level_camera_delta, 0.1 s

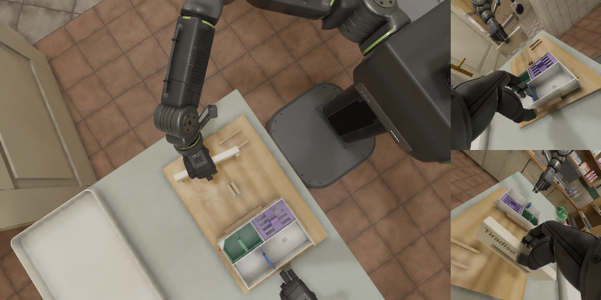R -45 810 40, -1 100 0, 43 0 -90, 13, tips 13 25 104, 20 51 105, 5 51 105, -8 35 47, -18 35 43. L 176 824 -255, -1 100 0, 67 1 -74, 31, tips 13 -17 104, 20 -61 106, 5 -61 105, -8 -34 55, -18 -33 50. Base. Camera 963, 0 100 9, 100 0 0

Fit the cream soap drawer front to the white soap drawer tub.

R525490490499518499487t501515495i499493497m501493496r500499501l500500500 L500500500500500500501t500500500i500501500m500500500r500500500l500500500 B500500500
